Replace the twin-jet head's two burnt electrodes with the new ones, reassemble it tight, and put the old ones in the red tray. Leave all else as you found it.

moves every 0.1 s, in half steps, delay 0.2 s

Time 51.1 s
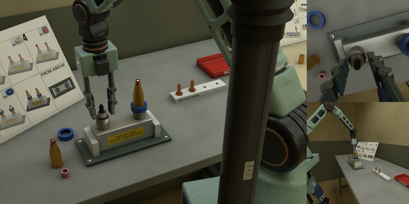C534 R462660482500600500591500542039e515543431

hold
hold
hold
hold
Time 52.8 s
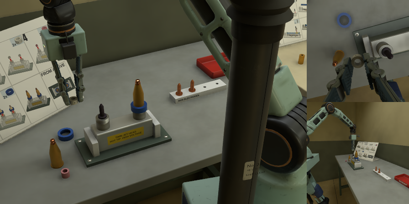C534 R439649478501600500591499542023e503551431

R456588494
R466594495
R480596497
R490586500
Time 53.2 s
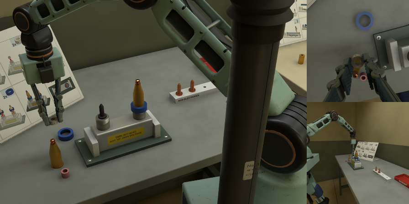C534 R427667476501600500591499542023e493564434

R496566500
R498538500
R500516500
R502506500
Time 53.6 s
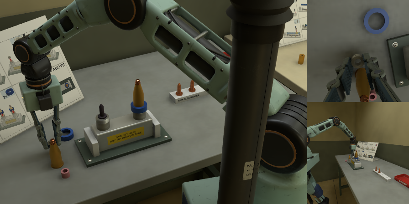C534 R424684476500600500591500542023e489572436

hold
hold
R500510500
R500520498
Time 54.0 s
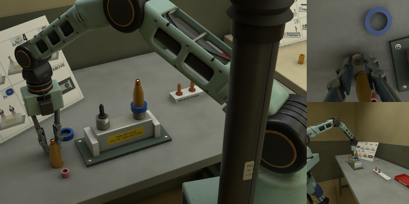C534 R424685476500600500591500542023e489572436

R500520500
R500514500500500500517
hold
hold
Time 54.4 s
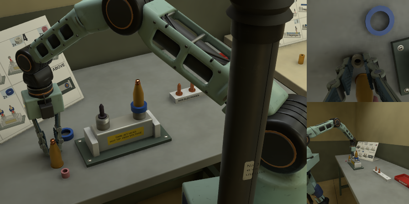C534 R424688476500600500591500542023e488574437

hold
hold
hold
R500478500500500500490
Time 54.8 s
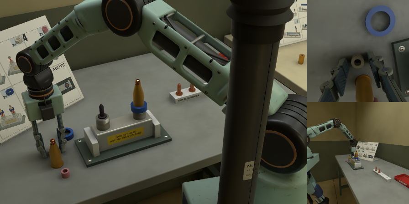C534 R424689476500600500591500542040e488574437

R502452500
R504424500
R508406502
R518396505
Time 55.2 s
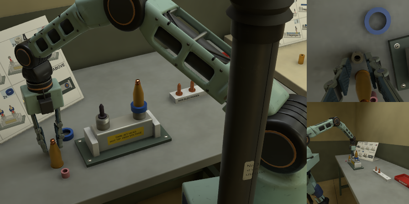C534 R425680476500600500591500542030e490569435

R530400503
R544406506
R558412508
R576428513
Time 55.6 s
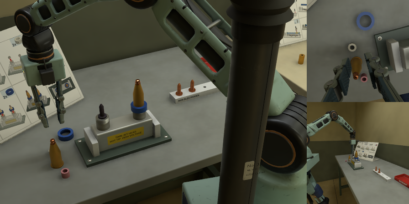C534 R431658477499600501591500542030e499556432

R586448514
R596470514
R598490514
R580510513
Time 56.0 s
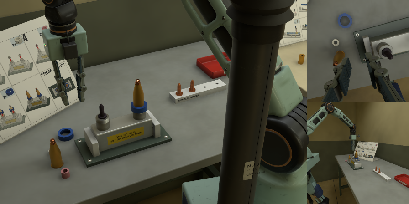C534 R449646480499600500591501542030e513543429

R550520508
R522516503
R506506500
hold
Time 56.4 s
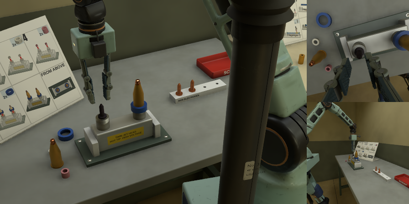C534 R461648482499600500591500542030e519540428

hold
R500516500
R500532500
R500544500
R500546500
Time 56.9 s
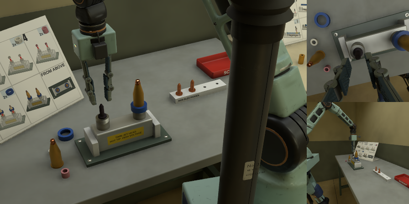C534 R462651481500600500591500542030e518541429

R500536500
R500520500
R500508500
hold
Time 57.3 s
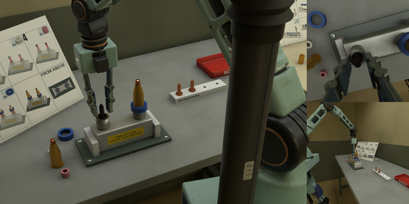C534 R461659482500600500591500542030e515543431

hold
R500500500500500500470
hold
hold
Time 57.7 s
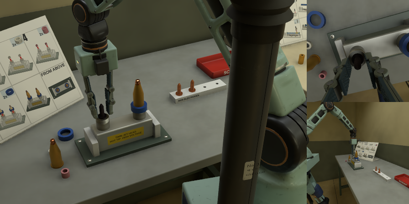C534 R461660482500600500591500542030e515543431

hold
hold
hold
hold
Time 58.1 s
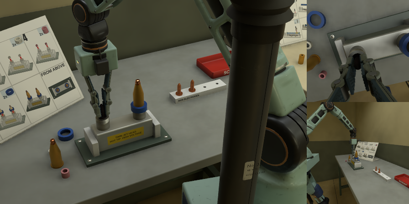C534 R461660482500600500591500542011e515543431

hold
R500484500
R502470504
R509466524502504502500
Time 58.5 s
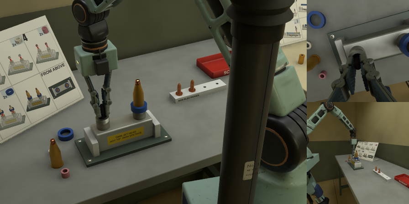C534 R461659482500600500591500542011e516543431

R518474551506506502500
R529484575508508502500
R538492592508508502500
R546498596508508504500
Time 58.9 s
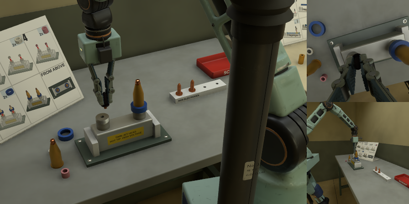C534 R465653492499600504592500539011e518542432

R548502596510508504500
R550502592510510504500
R554504592510510502500
R558506590510510502500
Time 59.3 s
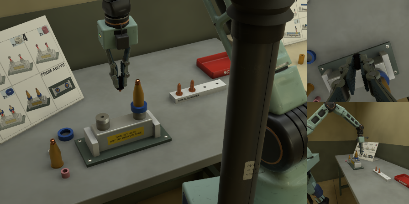C534 R475653512497599509595500532011e522546440

R558506588512510502500
R561506587512508502500
R565508585510508502500
R565510583510510502500
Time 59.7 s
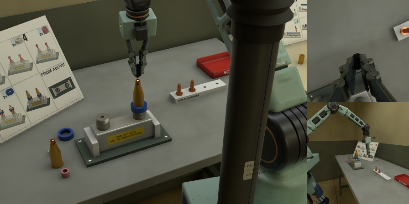C534 R489654532496598517597500526011e526550448

R567510581510510502500
R571510579512510502500
R575512579512508502500
R575512575510508502500
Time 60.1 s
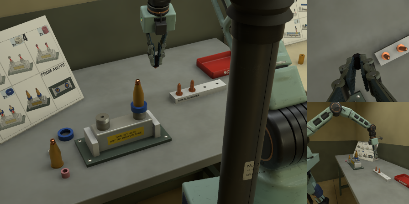C534 R503656549496597524598500519011e531556455

R575514573510510500500
R575514571512510500500
R577516569512510500500
R581516565510510500500
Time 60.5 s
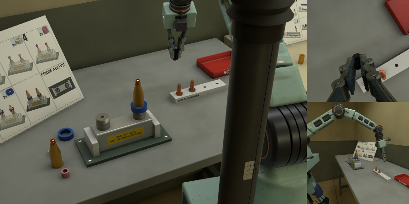C534 R520659566496595531599500512011e538564463

R583518563510508500500
R585518564512508500500
R586520560512510500500
R588524558510510500500
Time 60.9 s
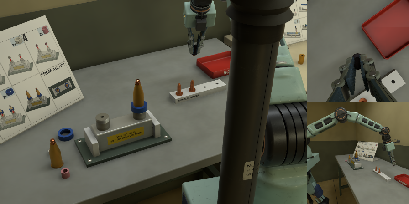C534 R538663580498593538600500506011e545573470

R590526554510510500500
R590532550512510500500
R582534543512508500500
R561534531508506498500
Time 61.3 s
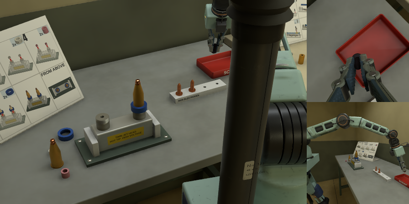C534 R557669591501590544600500498011e554585476

R537532518506506498500
R514518507
R504506500
hold
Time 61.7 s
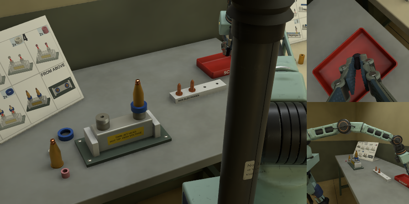C534 R567675596503588548600500494011e558593478

hold
R506510500
R510522502
R508534502
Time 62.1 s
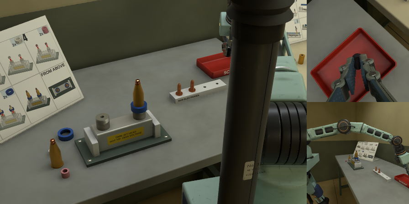C534 R567676596503588548600500494011e559594478

R504536500
R502528500
R500518500500500500523
hold
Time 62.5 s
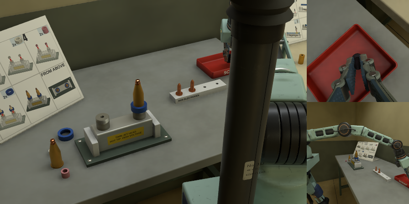C534 R568683596503588548600500494011e559598479

hold
hold
hold
hold
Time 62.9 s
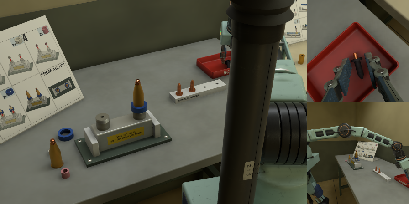C534 R568684596503588548600500494034e559599479

hold
hold
R500478500
R498456498500496500496
R483444481494482500500
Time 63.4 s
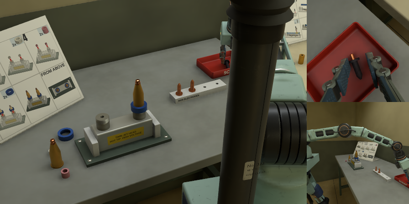C534 R568683596503588548600500494034e559598478

R468448461484468499500
R448458440478456499500
R433468423474446497500
R427480415474444493500
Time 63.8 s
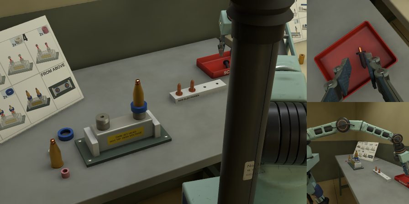C534 R562672588494592539599499516030e561588476

R428486413476444491500
R424492411476444489500
R426496411477444487500
R426504413479446485500
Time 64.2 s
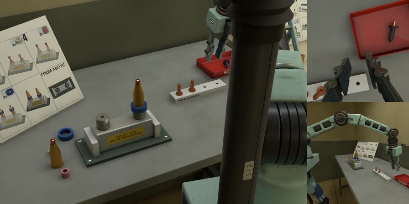C534 R546668570489598519584499555030e557577472

R429508415481446483500
R445512432485456483500
R460516452489468488500
R481514475492482494500
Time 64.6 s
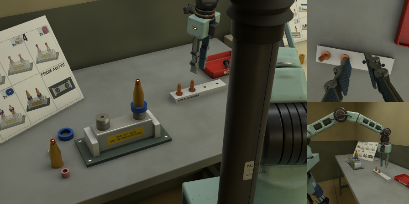C534 R532669553497600504558499582030e549571469

hold
hold
hold
R500514496
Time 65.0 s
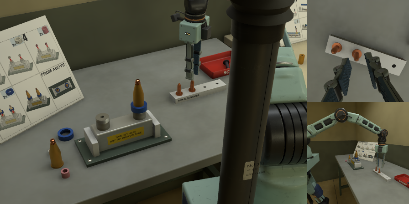C534 R530671550500600500551500586030e547572469

R502528492
R502544494
R502546498
R500538500
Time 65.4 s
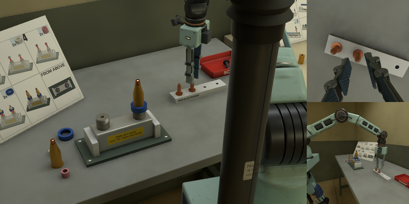C534 R530677549500600500551500586030e547573470

R500522500
R500508500
hold
R500500500
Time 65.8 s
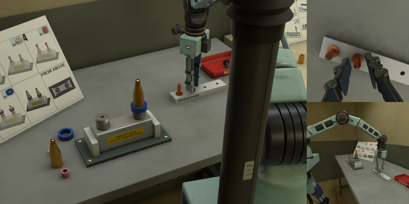C534 R530682549500600500551500586030e547576471

R500500500500500500470
hold
hold
hold
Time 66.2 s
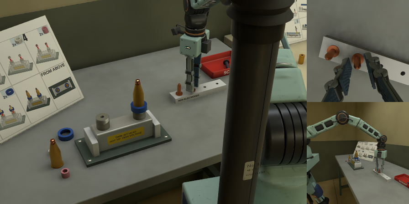C534 R530682549500600500551500586019e547576471

hold
hold
hold
hold
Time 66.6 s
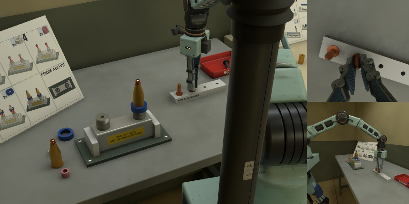C534 R530682549500600500551500586011e547576471

R500482500
R498460500500502500500
R488434496500508500500
R474420489500512500500
R455420478500514500500
